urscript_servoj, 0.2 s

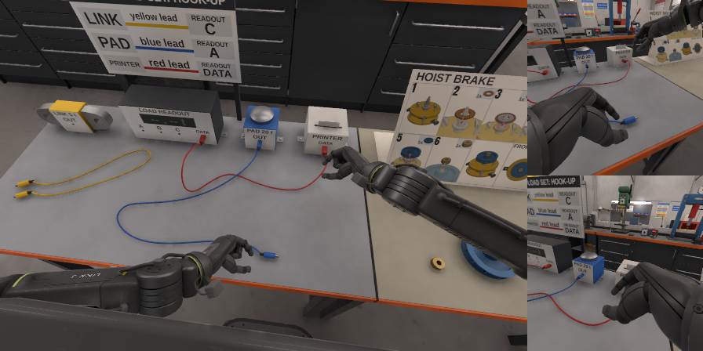R joints 36 54 -62 117 24 -33 84, 500 -99 987, 13 62 -77, 99 1 17, 12, tips 13 22 104, 13 56 105, 5 36 62, -9 34 55, -18 32 50. L joints 10 59 -73 139 -15 -47 108, 279 62 921, -1 -62 -79, -100 2 0, 11, tips 13 -22 105, 13 -56 106, 6 -37 62, -8 -34 55, -18 -34 49. Torso joints 828. Base. Head 7 56. Camera 123 8 1486, 56 7 -83, 12 -99 0
servoj([0.6328, 0.9477, -1.0869, 2.0344, 0.4185, -0.5813, 1.4624]) # right
rq_move(218) # right
set_thumb([0.013, 0.022, 0.104]) # right
set_index([0.013, 0.056, 0.105]) # right
set_middle([0.005, 0.036, 0.062]) # right
set_ring([-0.009, 0.034, 0.055]) # right
set_little([-0.018, 0.032, 0.050]) # right
servoj([0.1715, 1.0308, -1.2688, 2.4341, -0.2667, -0.8187, 1.8821]) # left
rq_move(219) # left
set_thumb([0.013, -0.022, 0.105]) # left
set_index([0.013, -0.056, 0.106]) # left
set_middle([0.006, -0.037, 0.062]) # left
set_ring([-0.008, -0.034, 0.055]) # left
set_little([-0.018, -0.034, 0.049]) # left
set_torso([0.828])
set_base([0.000, 0.000, 0.0000])
set_head([0.1193, 0.9700])

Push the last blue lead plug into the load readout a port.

servoj([0.6332, 0.9475, -1.0874, 2.0328, 0.4194, -0.5801, 1.4617]) # right
set_middle([0.005, 0.037, 0.062]) # right
servoj([0.2369, 0.9456, -1.2975, 2.3612, -0.2273, -0.8349, 1.8628]) # left
rq_move(220) # left
set_index([0.013, -0.056, 0.105]) # left
